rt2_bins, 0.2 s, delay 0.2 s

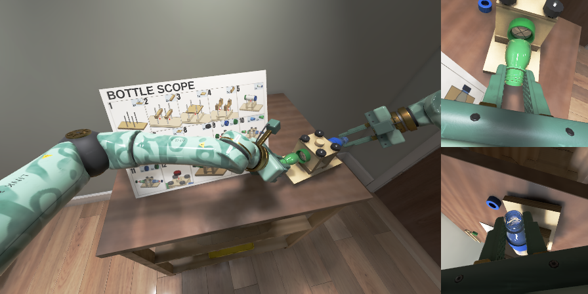R 621 -388 831, 17 64 -75, -78 -39 -50, 24. L 513 -159 832, 36 -71 -60, -89 -45 1, 24. Base. Head 3 48. Camera 214 4 1222, 67 3 -74, 5 -100 0

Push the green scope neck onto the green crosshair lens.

0 126 132 128 128 128 128 209 128 128 128 128 128 128 209 128 128 128 128 128
